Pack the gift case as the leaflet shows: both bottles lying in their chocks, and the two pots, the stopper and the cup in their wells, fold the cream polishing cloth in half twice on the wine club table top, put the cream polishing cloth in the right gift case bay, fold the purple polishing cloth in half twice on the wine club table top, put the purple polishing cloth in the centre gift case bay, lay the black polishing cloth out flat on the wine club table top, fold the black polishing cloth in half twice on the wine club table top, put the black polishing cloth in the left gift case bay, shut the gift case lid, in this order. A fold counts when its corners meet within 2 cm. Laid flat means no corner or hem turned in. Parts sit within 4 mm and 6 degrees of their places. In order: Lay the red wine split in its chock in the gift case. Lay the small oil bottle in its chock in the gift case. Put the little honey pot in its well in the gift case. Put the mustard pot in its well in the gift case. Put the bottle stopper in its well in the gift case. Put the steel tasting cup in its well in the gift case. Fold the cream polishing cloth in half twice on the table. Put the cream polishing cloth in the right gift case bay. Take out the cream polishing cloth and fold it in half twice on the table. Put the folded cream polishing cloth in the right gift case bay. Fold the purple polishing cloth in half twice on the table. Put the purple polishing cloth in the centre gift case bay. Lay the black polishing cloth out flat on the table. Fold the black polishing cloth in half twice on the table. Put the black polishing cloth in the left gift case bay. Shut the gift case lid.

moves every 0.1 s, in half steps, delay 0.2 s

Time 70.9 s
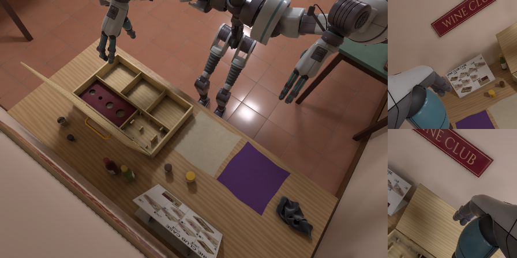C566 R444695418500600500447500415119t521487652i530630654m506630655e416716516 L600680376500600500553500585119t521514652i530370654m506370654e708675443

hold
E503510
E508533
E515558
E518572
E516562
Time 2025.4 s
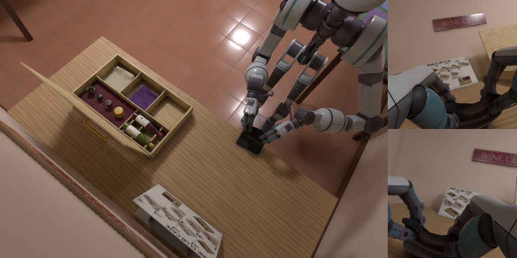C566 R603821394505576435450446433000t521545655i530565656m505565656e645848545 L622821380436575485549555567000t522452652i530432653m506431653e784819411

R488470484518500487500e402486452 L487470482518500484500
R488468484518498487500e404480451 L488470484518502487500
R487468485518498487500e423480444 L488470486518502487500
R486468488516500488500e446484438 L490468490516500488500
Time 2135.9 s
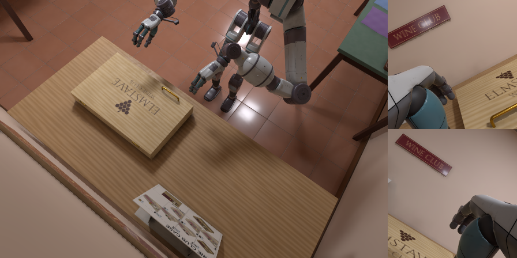C566 R448781499458571443458429443069t521513653i530603655m506603655e478795656 L526785435464590475554542573069t521486653i530397655m506397654e663788433

hold
hold
hold
hold
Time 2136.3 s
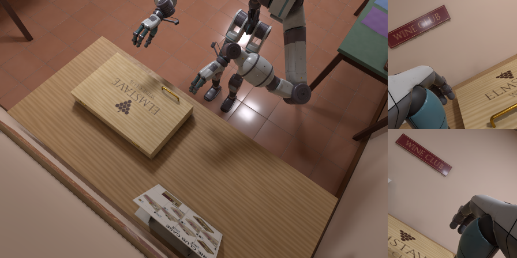C566 R448781499458571443458429443070t521513653i530603655m506603655e478795656 L526785435464590475554542573069t521487653i530397655m506397654e663788433

hold
hold
hold
hold
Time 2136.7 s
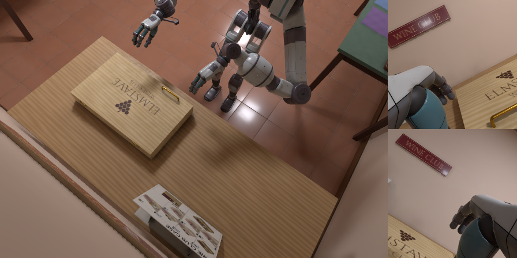C566 R448781499458571443458429443070t521513653i530603655m506603655e478795656 L526785435464590475554542573069t521487653i530397655m506397654e663788433

done
